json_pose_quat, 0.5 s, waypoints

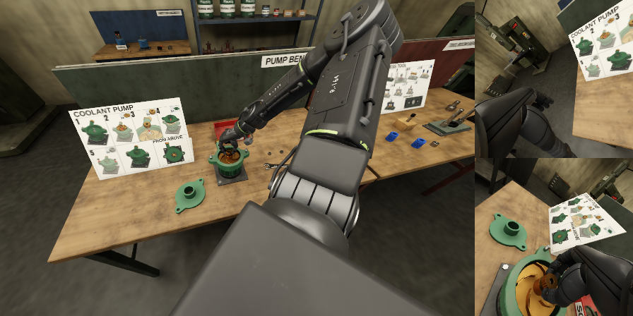R 389 -427 132, 1 0 -100, 93 36 0, 19, tips 11 20 104, 20 52 105, 5 51 105, -8 34 49, -18 33 44. L 559 102 305, 0 0 -100, -100 0 0, 81, tips 13 10 103, 18 -89 104, 3 -90 105, -11 -90 102, -24 -88 86. Base. Head -56 48. Camera 98 -68 598, 38 -56 -74, -83 -56 0
{"right": {"position": [0.389, -0.427, 0.132], "rotation": [0.003, 0.567, 0.824, 0.001], "gripper": 0.019, "thumb": [0.011, 0.020, 0.104], "index": [0.020, 0.052, 0.105], "middle": [0.005, 0.051, 0.105], "ring": [-0.008, 0.034, 0.049], "little": [-0.018, 0.033, 0.044]}, "left": {"position": [0.559, 0.102, 0.305], "rotation": [0.000, 0.707, -0.707, -0.002], "gripper": 0.081, "thumb": [0.013, 0.010, 0.103], "index": [0.018, -0.089, 0.104], "middle": [0.003, -0.090, 0.105], "ring": [-0.011, -0.090, 0.102], "little": [-0.024, -0.088, 0.086]}, "base": [0.000, 0.000, 0.000], "head": [-0.970, 0.830]}

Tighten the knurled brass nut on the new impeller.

{"right": {"position": [0.387, -0.429, 0.131], "rotation": [-0.024, 0.925, 0.375, 0.057], "gripper": 0.004, "thumb": [0.015, 0.036, 0.100], "index": [0.019, 0.046, 0.103], "middle": [0.005, 0.045, 0.102], "ring": [-0.009, 0.035, 0.048], "little": [-0.018, 0.034, 0.043]}, "head": [-0.969, 0.830]}
